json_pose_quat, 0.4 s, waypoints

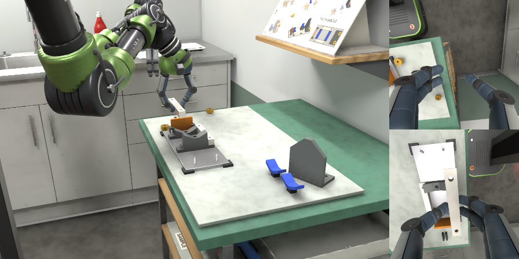R 387 178 153, -3 0 -100, -100 0 3, 12, tips 0 -15 144, 12 14 147, -12 14 147. L 402 558 165, 0 0 -100, 24 97 0, 38, tips 0 28 146, 12 -27 147, -12 -27 147. Base. Camera 149 -814 487, 26 89 -37, 96 -29 -3
{"right": {"position": [0.387, 0.178, 0.153], "rotation": [0.013, 0.705, -0.709, -0.011], "gripper": 0.012, "thumb": [0.000, -0.015, 0.144], "index": [0.012, 0.014, 0.147], "middle": [-0.012, 0.014, 0.147]}, "left": {"position": [0.402, 0.558, 0.165], "rotation": [0.000, 0.123, 0.992, 0.000], "gripper": 0.038, "thumb": [0.000, 0.028, 0.146], "index": [0.012, -0.027, 0.147], "middle": [-0.012, -0.027, 0.147]}, "base": [0.000, 0.000, 0.000]}

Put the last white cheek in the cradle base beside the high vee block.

{"right": {"position": [0.381, 0.211, 0.092], "rotation": [0.011, 0.705, -0.709, -0.016], "gripper": 0.000, "thumb": [0.000, 0.005, 0.135], "index": [0.012, -0.002, 0.140], "middle": [-0.012, -0.004, 0.139]}}
